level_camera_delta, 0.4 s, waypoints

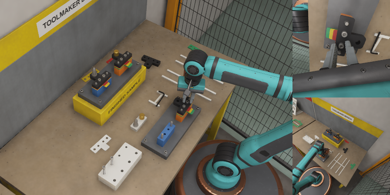R 260 1174 1013, 0 100 0, -99 0 11, 20. Camera 1292, 5 76 65, 100 -7 0

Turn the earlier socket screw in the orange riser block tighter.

R501502502500478500500
